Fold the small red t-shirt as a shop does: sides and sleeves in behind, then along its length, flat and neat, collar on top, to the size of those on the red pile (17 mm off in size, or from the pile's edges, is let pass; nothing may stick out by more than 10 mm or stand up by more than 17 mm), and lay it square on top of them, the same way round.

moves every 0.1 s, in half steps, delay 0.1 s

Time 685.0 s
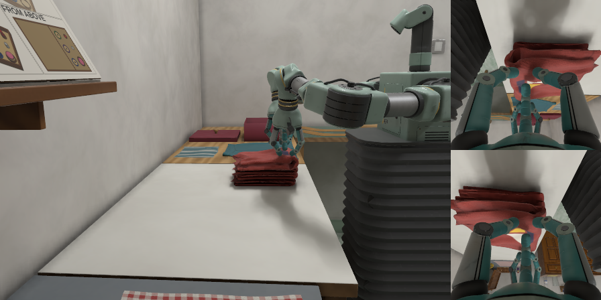C511 R550559593499595469585485450028t500478646i519511647m481511646e580519673 L548559555501595530411515456028t500522647i519489646m481489647e570517472

R512500483509500500500 L516500514
hold
hold
L504498502498500499500
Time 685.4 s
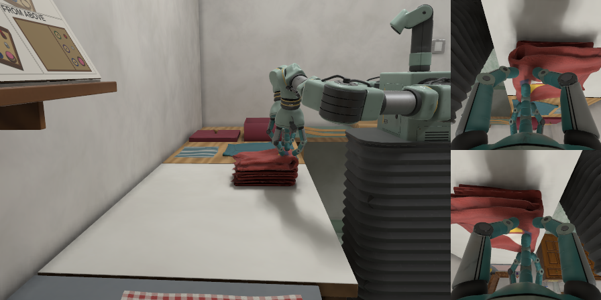C511 R551560591499596474585487449028t500478646i519511647m481511646e578517670 L550560557501596526411513456028t500522647i519489646m481489647e568515475

hold
hold
hold
hold
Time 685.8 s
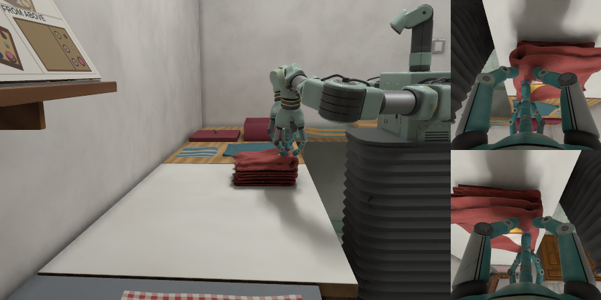C511 R551560591499597474585487449028t500478646i519511647m481511646e578516669 L550560557502597526411513456028t500522647i519489646m481489647e568515475

R503500499 L502500501
R503502499498498499500 L503502503
R503504499 L503504503
R503506499 L503506503
R503510499 L502508501
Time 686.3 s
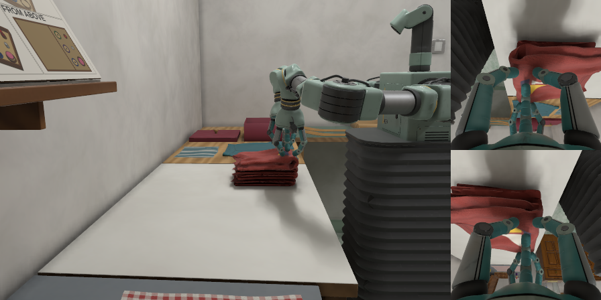C511 R551561590499596474585487450028t500478646i519511647m481511646e578517669 L550561557501597526411513456028t500522647i519489646m481489647e568515475

R503512499 L502510501
R503512499 L502512501
R502512501 L502514501
R502512501 L502514501
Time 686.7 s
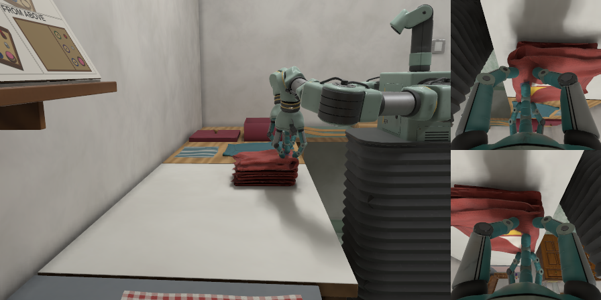C511 R551563590500596473585487450028t500478646i519511647m481511646e578519670 L550563557502597526411513456028t500522647i519489646m481489647e568517476

R503514499 L501514503
R503514499 L501514503
R503514499 L501514503
R503514499 L502512501
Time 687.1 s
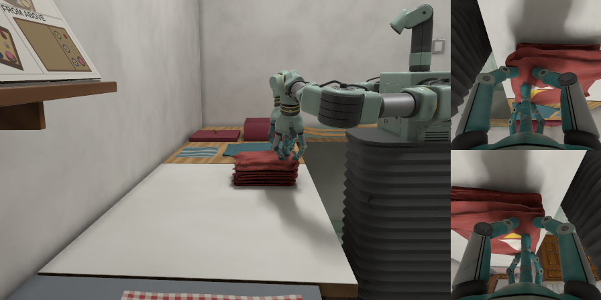C511 R551565590500596473585487450028t500478646i519511647m481511646e578520670 L550565558502597526411513456028t500522647i519489646m481489647e568518476

R503512499 L500512500
R503512499 L500512500
R503510499 L502510501
R503510499 L502510501t500501500
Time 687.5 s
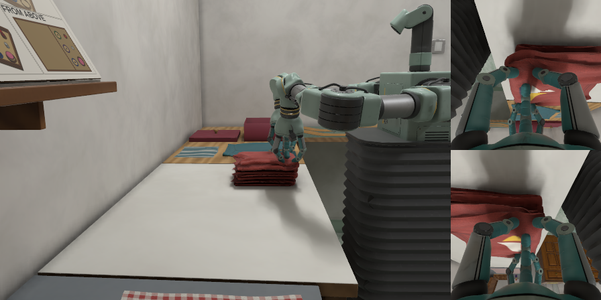C511 R552567590500596474585487450027t500478646i518511646m481511646e578522670 L550567558501597526411513456027t500521646i519489646m481489647e568520476

R502508501t500500501 L502508501
Rt500499501i501501500
Li501501501
Ri502501501 Lt500502501
Rt500498501
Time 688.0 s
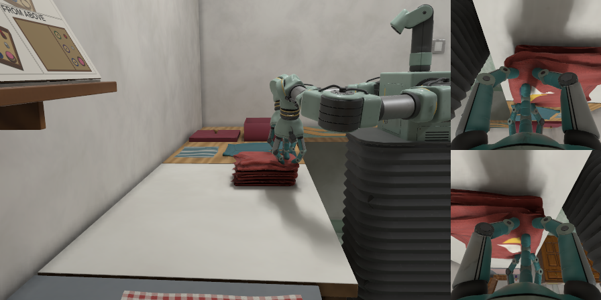C511 R552568590499596474585487450026t500479646i518511646m481511646e578523670 L550568558501597526411513456027t500521646i518489646m481489647e568521476

Ri503501501
R503502499i503501501
Rt500497501 Li502500500
Ri503501502 Lt500503502i503500501
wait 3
Ri503502501 Lm499500500
L502504501
R501506498500502500500t500497501 L503508499t500503501
R501510498i504502501 L503514499500502500500i503500501
R503512499503502499500 L503514499
hold
Ri504502502m500500501 L502512501500500500500t500504501
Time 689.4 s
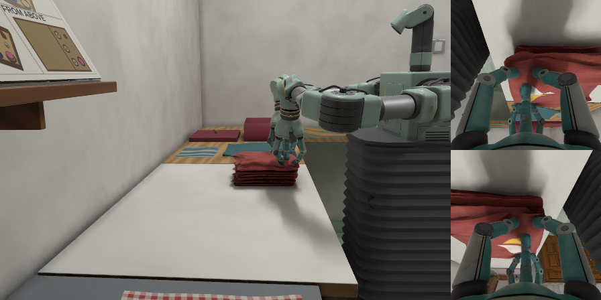C511 R552568590499596474585487449027t500479646i519511646m481511646e578523670 L550568558501597526411513456027t500521646i518489646m481489646e568521476

Li504500501
hold
Rt500496502
Li505500501
Ri504503502 Lt500505502
Rt500495502m499500500 Li505500502m500500501
Lt500504501i504500501m501500500
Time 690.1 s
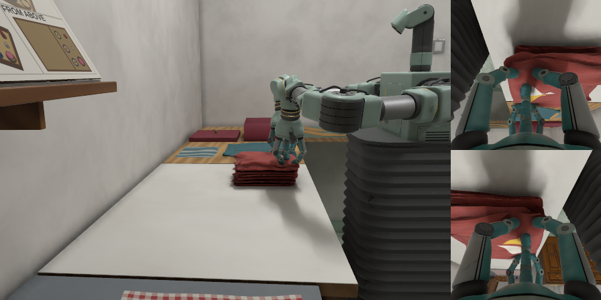C511 R552568590499597475585488449027t500479646i518511646m481511647e578523669 L550568558500597526411512456027t500521646i519489646m481489647e568521476

Ri505502502 Lt500498500i498502499m505503498
Lt500494498i493505497m509505496
Lt500493498i492506497m510506495
L503508499i494505498m507504497
Rt500494502 Lt500499500i498502500m502501499
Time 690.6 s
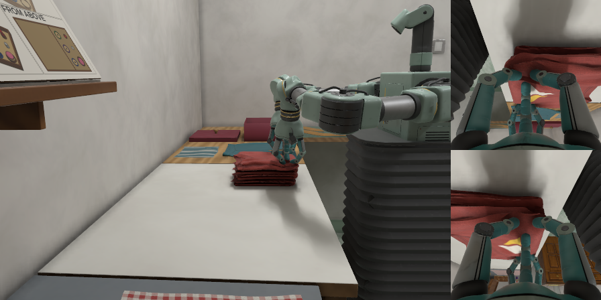C511 R551568590499597475585488449027t500479646i519511646m481511647e578523669 L550569558500597526411512456014t500516644i512492643m488493644e568521476

Lt500501501i502500501m499500501
Ri505503503 Lt500502502i503499502m498499502
Lt500503502i504499502m497499502
hold
Li504499502m498499501
hold
Rt500494502i506503502 Li505498503
R502508501498500499500 L503504499t500503502m498499501
L503500499499500497500
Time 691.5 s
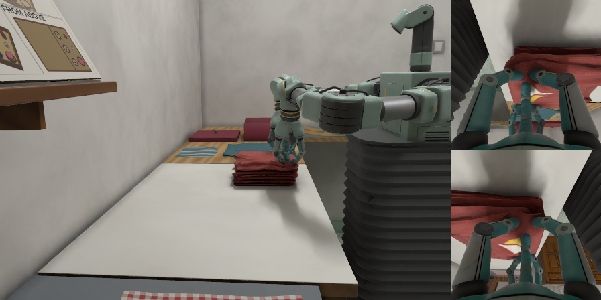C511 R552568590499597475585488449027t500478646i519511647m481511647e578523669 L550569558500597526411512456016t500516644i512492644m485492645e568522476

R502504501 L503496497
R502498501499500497500 L503492497
R502492501 L503486497501500498500
R502486501 L503482497
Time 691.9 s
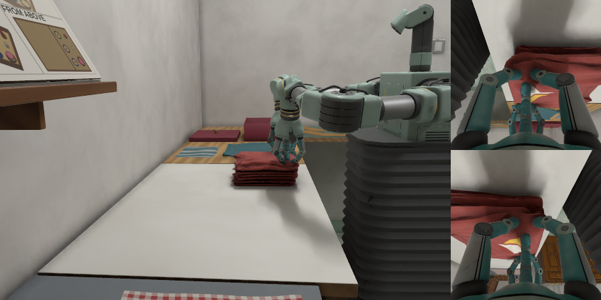C511 R552568590499597474585487449029t500478647i519511647m481511647e578523670 L550568558501597526411513456019t500517646i514491645m484491646e568521476

R502482501 L503478497
R502478501 L505476498
R502476501t500498501i501501500 L504474500
R502474501t500501500i498499499 L503474499
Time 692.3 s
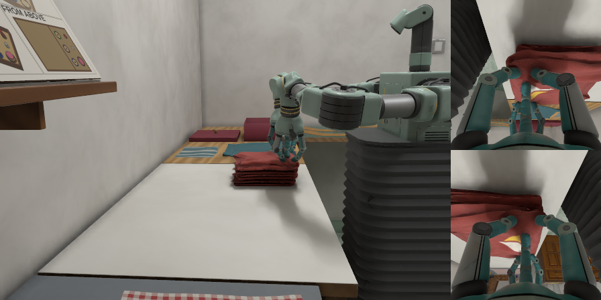C511 R552566590500597474585486449035t500473648i524513649m481511647e578521670 L550565557502597526411514456022t500519646i516490646m484491646e568518475

R502476501t500503499i496498498 L503476499
R500478500t500504499 L503480499t500503500i503499500m497498500
R500482500t500503499i497499499 L503482499
R500484500t500502499 L503484499i502499500
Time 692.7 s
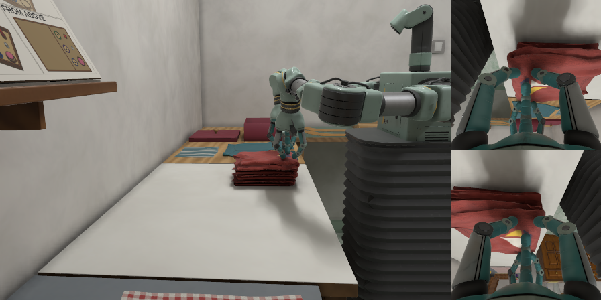C511 R551562591500597474585486449030t500477647i520512647m481511647e578518670 L550562557502596526411514456026t500521646i518490646m482490646e568516475

hold
hold
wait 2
B501500500
B508500500
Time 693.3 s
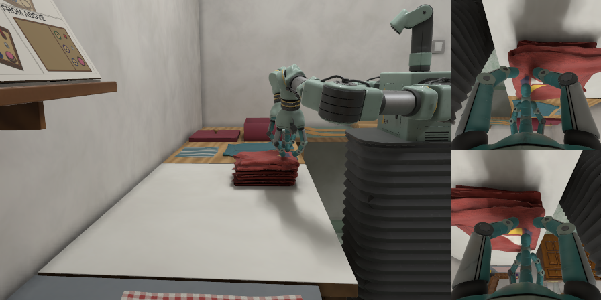C511 R551561591500597474585486449028t500478647i519511647m481511647e578517670 L550561557502597526411514456028t500522646i519489646m481489646e568515475

B520501500
B533502500
B541502500
B544502499
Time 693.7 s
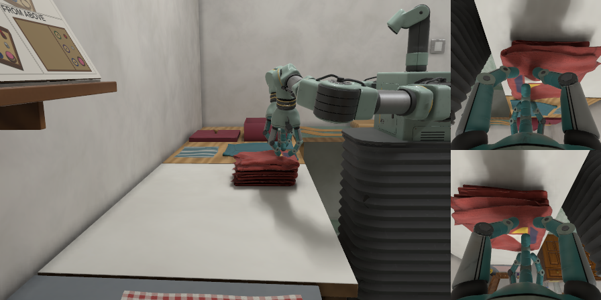C511 R543561591500597474585486449028t500478647i519511647m481511647e567518669 L542561557501597526411513456028t500522646i519489646m481489646e557516475

B540501499
R511492500 B530501500
L512492499 B516501500
hold
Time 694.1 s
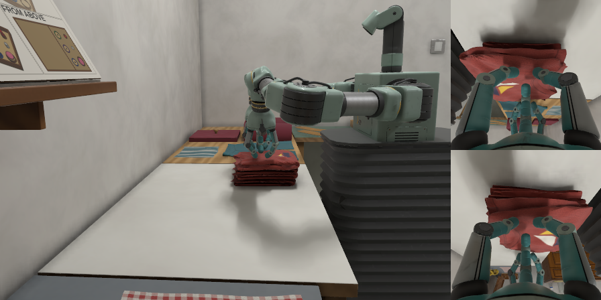C511 R527562591500596474585486449028t500478647i519511647m481511647e555517670 L526561558502597526411514456028t500522646i519489646m481489646e545515475

hold
hold
hold
hold
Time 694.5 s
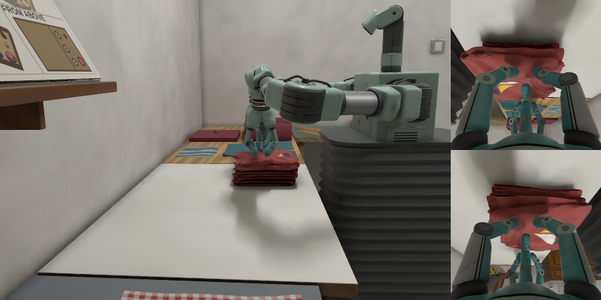C511 R529561591500597474585487449028t500478647i519511647m481511647e555517670 L528560557502596526411513456028t500522646i519489646m481489646e545515475

hold
hold
hold
R501496503500498500500t500498500i502501500m499501500
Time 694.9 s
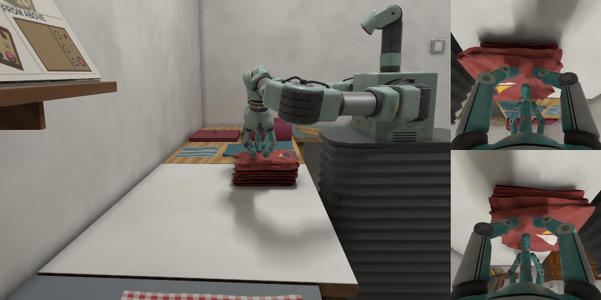C511 R528561591500597474585486449028t500478647i519511647m481511647e555517670 L527561557502597526411514456028t500522646i519489646m481489646e544515475

R496498505500496500500
R490498507500492500500m499501500
R490500509500490500500
R489498510500490500500
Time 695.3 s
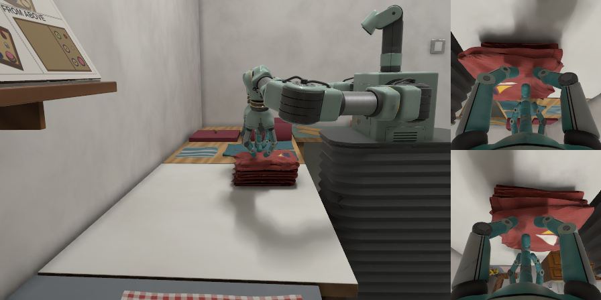C511 R527561591500597474586486450032t500476647i521512647m480512647e555518670 L527561557502596526411514456028t500522646i519489646m481489646e544515475

R489498510500488500500
R486498511501488503500
R484500511501486503500
R483500508501484503500
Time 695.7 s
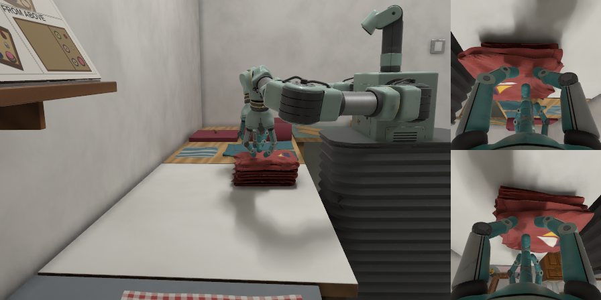C511 R525561593502597474588486455032t500476647i521512647m480512647e555518670 L527561557502597526411514456028t500522646i519489646m481489646e545515475

R483500508500484500500
R484500506500484500500
R485502504500486500500
R488506503499488502500
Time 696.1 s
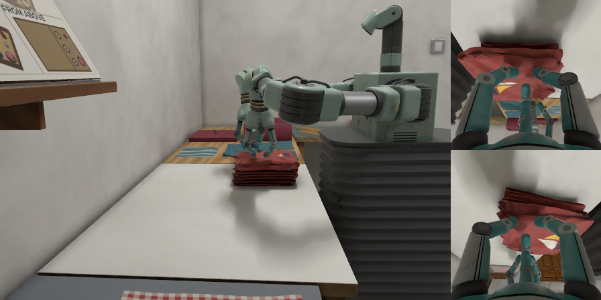C511 R522562594504597474592487463032t500476647i521512647m480512647e554519669 L527561557502597526411514456028t500522646i519489646m481489646e545515475

R488510503
R490516502
R490520502
R493522501
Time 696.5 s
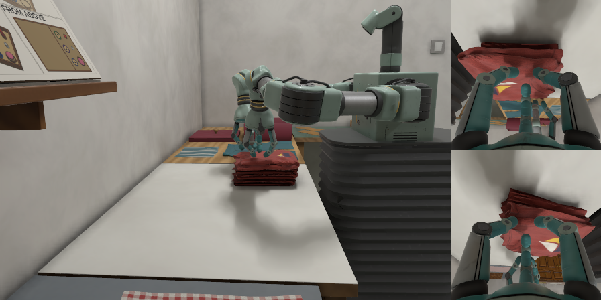C511 R520563595505596474594487468032t500476647i521512647m480512647e554521668 L527561557502597526411514456028t500522646i519489646m481489646e545515475

R496520500
R497514501
R500506500502500501500
hold
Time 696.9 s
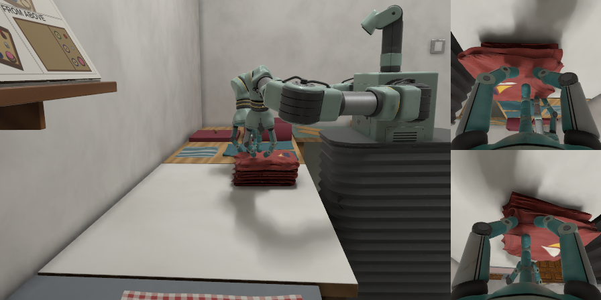C511 R519567595505596474594487468032t500476647i521512647m480512647e554524668 L527561557502597526411514456028t500522646i519489646m481489646e545515475

hold
hold
R500498500t500505500i496497500m505497500
R498500499
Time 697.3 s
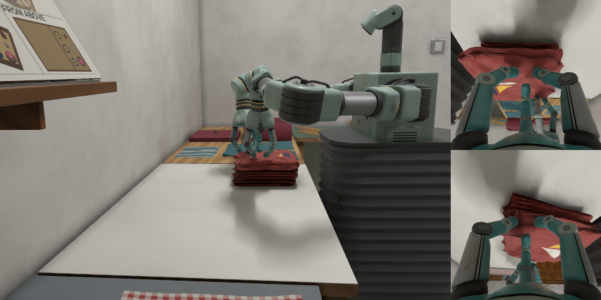C511 R519567595504597475594487468032t500476647i521512647m480512647e554524668 L527561557502597526411514456028t500522646i519489646m481489646e545515475

R499500497t500505500i496497500m505497500
Rt500505500i495497500m505497500
R502500496t500505500i495497500m505497500
R502500495t500505500i495497500m505497500
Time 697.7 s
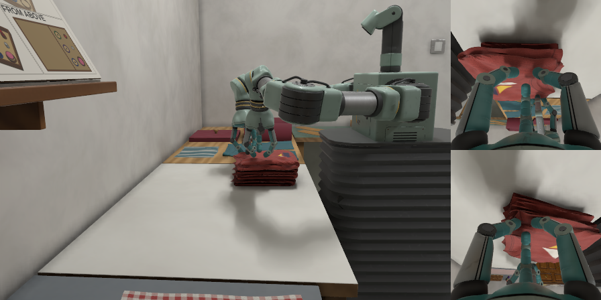C511 R518568595504597475594487468019t500483647i516509647m486508647e554524667 L527561557502597526411514456028t500522646i519489646m481489646e545515475

Rt500505500i495497500m505497500
R504500495t500505500i495497500m506497500
Rt500505500i495497500m506497500
R503500497t500505500i494497499m506496499
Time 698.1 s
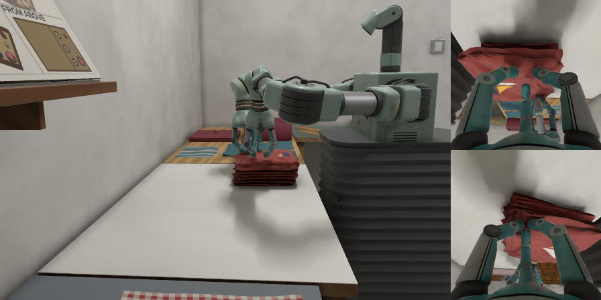C511 R518568594504597475594487468007t500489647i511506647m491505648e553524667 L527561557502597526411514456028t500522646i519489646m481489646e545515475

Rt500506499i494497499m507496498
R502500496t500507499i493496499m508495498
Rt500504499i492496499m504498498
Rt500508496i490495494m510494494
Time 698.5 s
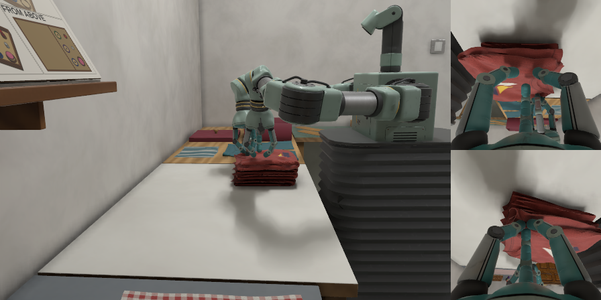C511 R518568594504597475594487468003t500491649i509505650m492505650e553524667 L527561557502597526411514456028t500522646i519489646m481489646e545515475

R503498499t500517491i479489486m522487485
Rt500524485i470484476m531482476
Rt500526483i468483473m534480472
Ri469484475
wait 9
R502496501
R504494502
R503492503
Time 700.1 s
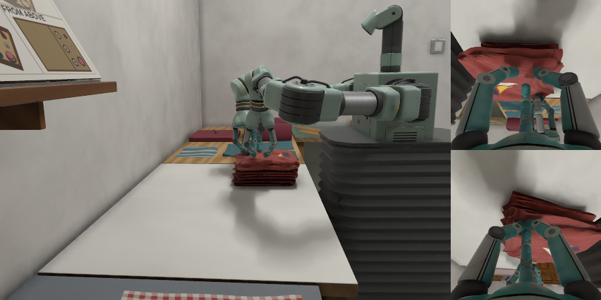C511 R519568594504597475594487468000t500492648i507501648m493505649e553524667 L527561557502597526411514456028t500522646i519489646m481489646e545515475

R504492506
R503494508
R502494510
R500496509
